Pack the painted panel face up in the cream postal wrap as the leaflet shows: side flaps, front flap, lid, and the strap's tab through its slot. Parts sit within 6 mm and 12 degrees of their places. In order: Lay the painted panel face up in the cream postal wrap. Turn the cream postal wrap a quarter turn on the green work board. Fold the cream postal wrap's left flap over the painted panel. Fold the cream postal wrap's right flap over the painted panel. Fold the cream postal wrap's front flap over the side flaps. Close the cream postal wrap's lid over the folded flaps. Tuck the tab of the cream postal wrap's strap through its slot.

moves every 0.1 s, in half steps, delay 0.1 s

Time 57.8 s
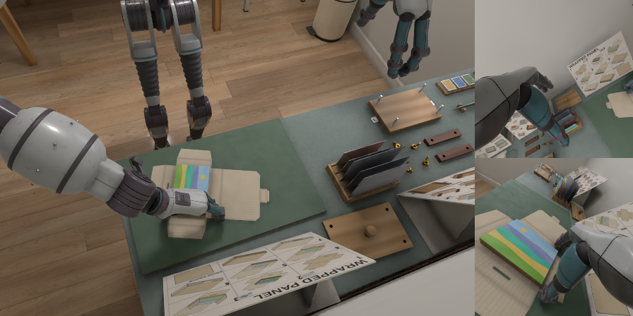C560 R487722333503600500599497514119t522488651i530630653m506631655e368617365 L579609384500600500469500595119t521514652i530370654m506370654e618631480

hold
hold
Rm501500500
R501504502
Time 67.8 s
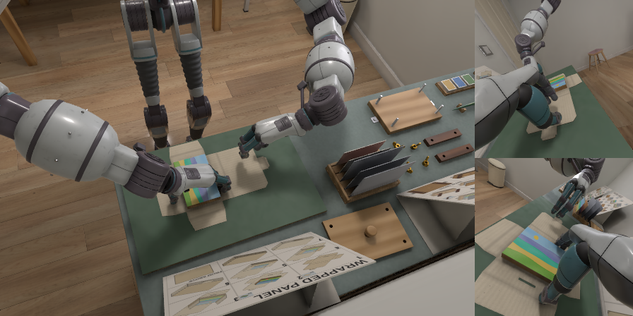C560 R490722351503600500593497537119t522487651i530630653m506631654e369619365 L528713384463593497582534545031t521468653i530417655m506416654e590685503

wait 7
Rm498500501
hold
hold
hold
hold
hold
hold
Rm498500502
Rt502505501
hold
hold
hold
hold
hold
L506522499
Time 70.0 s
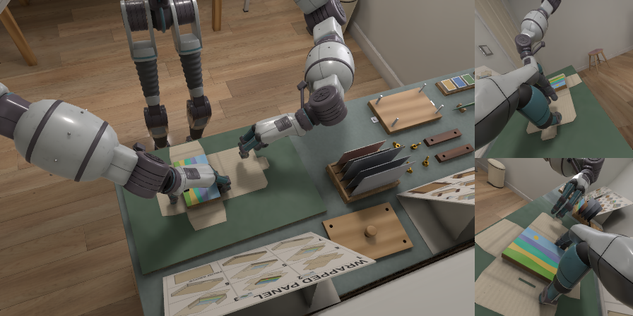C560 R490722351503600500593497537119t522487651i530630653m506631655e369619365 L528713384463593497582534545031t521468653i530417655m506416654e590685503

L507540501500502500500
L505540502
L501526497
Rm499500501 L497516495
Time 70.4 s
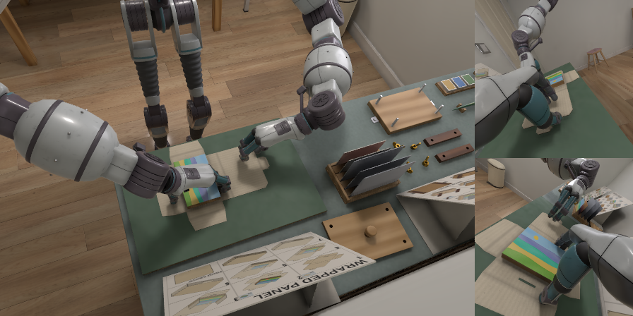C560 R490722351503600500593497537119t522487651i530630653m506630655e369619365 L529720385463593497583534545031t521468653i530417655m506416654e589687504

L492508493
Rt501504501 L488508493
L488508493t500499500
L490506494
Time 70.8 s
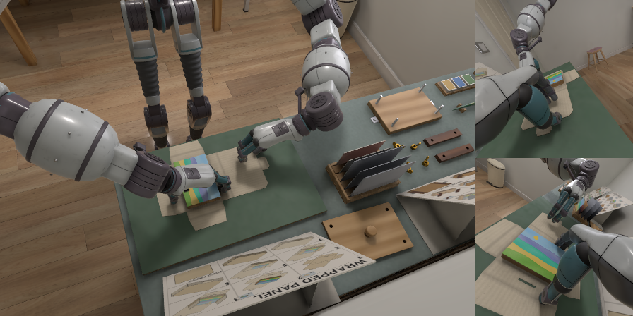C560 R490722351503600500593497537119t522486650i530630653m506630654e369619365 L527720384464593497583534545033t521469653i530417655m506416654e588687503

L493502495
L493496495
L492490493t501495500
L494480492t501493500
